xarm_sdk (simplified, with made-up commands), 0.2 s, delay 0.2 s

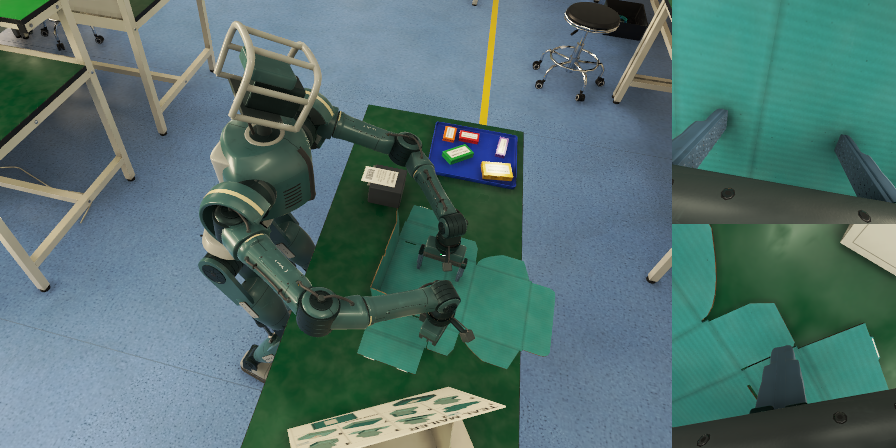R 582 -192 54, 6 4 -100, -24 -97 -5, 0. L 545 58 15, 0 0 -100, -100 2 0, 109. Base. Camera 529 -868 1215, -21 62 -76, 93 35 3
right.set_servo_cartesian([582.3, -192.2, 54.5, -176.9, -3.0, -14.3])
right.set_gripper_position(0)
left.set_servo_cartesian([544.6, 58.0, 14.8, -179.9, -0.1, -91.0])
left.set_gripper_position(839)
base.move(0.0, 0.0, 0.0)

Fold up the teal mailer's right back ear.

right.set_servo_cartesian([608.9, -213.8, 16.6, -181.3, -6.1, -0.3])
left.set_servo_cartesian([542.1, 58.5, 2.0, -180.0, 0.0, -91.3])
left.set_gripper_position(850)
base.move(-0.1, 0.1, 0.0)
